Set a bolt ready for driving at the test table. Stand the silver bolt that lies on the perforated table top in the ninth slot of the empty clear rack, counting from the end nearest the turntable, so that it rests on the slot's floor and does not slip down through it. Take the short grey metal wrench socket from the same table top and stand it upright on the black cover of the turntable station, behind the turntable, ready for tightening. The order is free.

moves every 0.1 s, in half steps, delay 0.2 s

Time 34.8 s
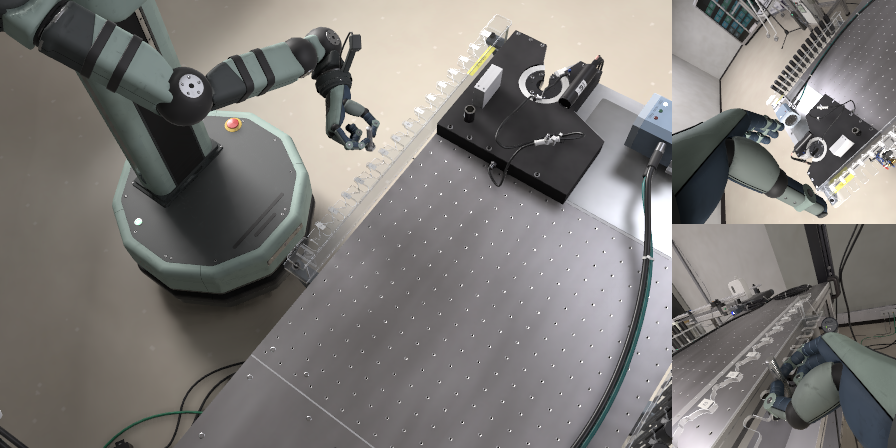C561 R494766438577534447443500418001t514528590i516546591m505537556r492535550e421727437 L525688478500600500421500561081t513510603i518411604m503411605r489410602e463621549

Rt500502499
R500498498m500500501
R503498493r500500501
R506498488
R511498485502498500500
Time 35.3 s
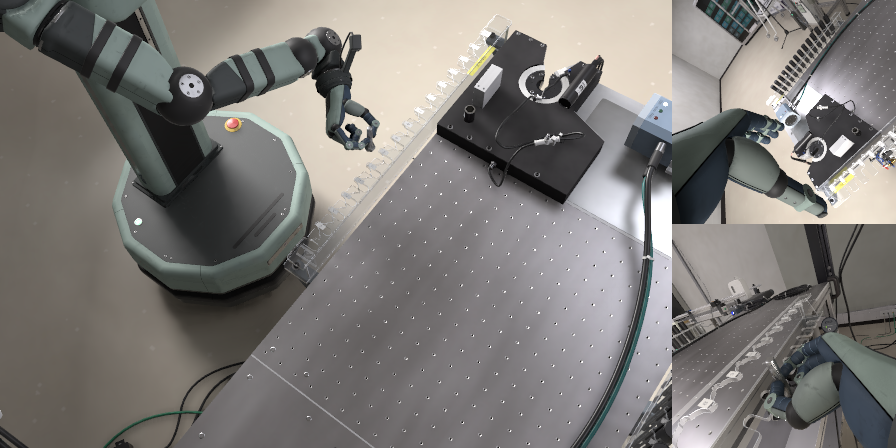C561 R495766437577534447443500418001t514528590i516547591m505537556r492535549e422727437 L524688478500600500421500561081t513510603i518411604m503411605r489410602e463621549

R517498484
R519500483500500500500
R517498486
R513498487
R512498489
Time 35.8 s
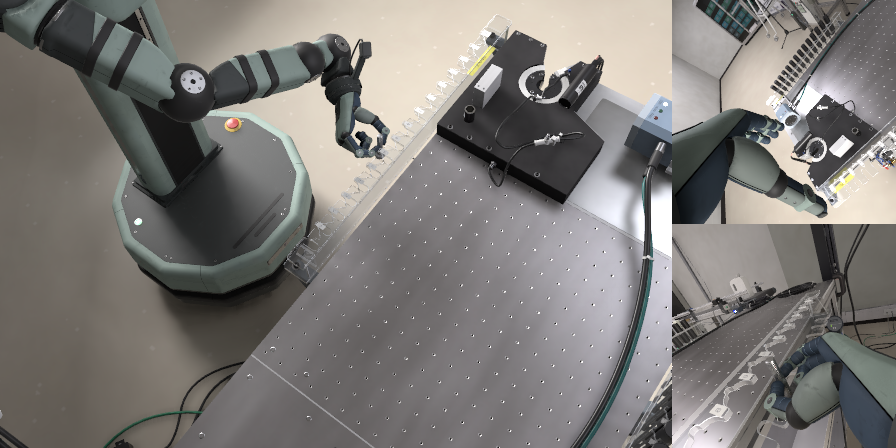C561 R500767433578534447443500417001t514528590i516546591m505537556r492535550e423725438 L524688478500600500421500561081t513510603i518411604m503411605r489410602e463621549

R510498489
R506498490
R503498495
hold
hold
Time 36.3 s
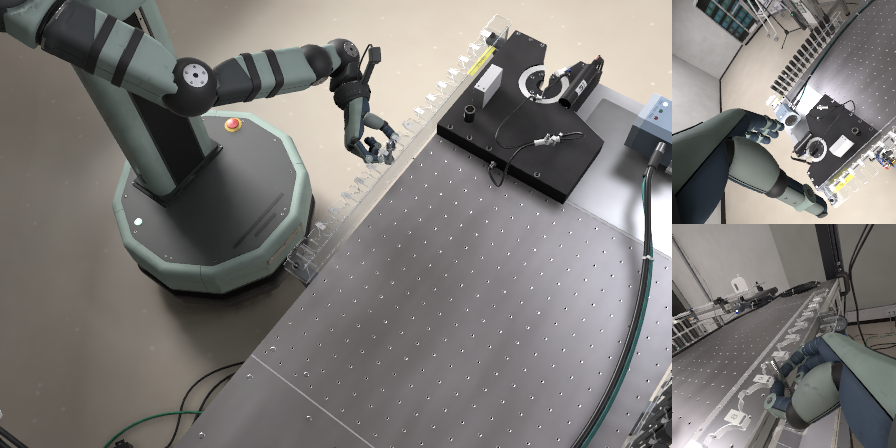C561 R503767431578534447444500417001t514528590i516546591m505537556r492535550e424724439 L524688478500600500421500561081t513510603i518411604m503411605r489410602e463621549

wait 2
R498502499
hold
R498502500
hold
R496500501
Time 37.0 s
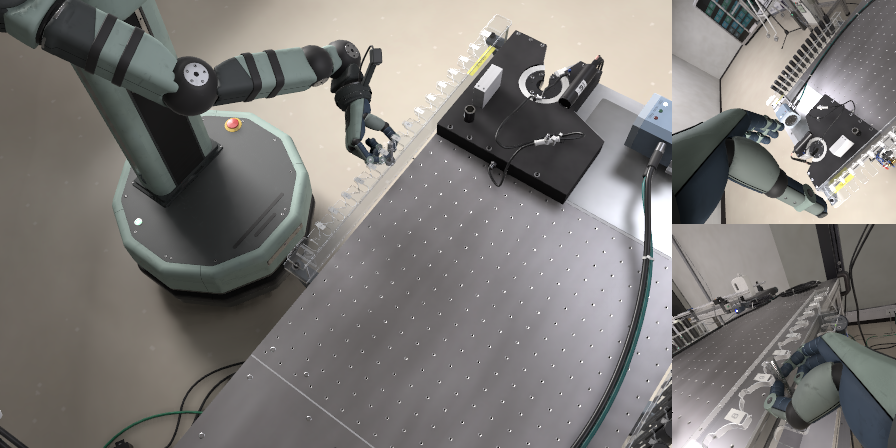C561 R503767430578534447444500417001t514528590i516546591m505537556r492535550e424724439 L524688478500600500421500561081t513510603i518411604m503411605r489410602e463621549

R496502501
R496502499
R498498499
hold
hold
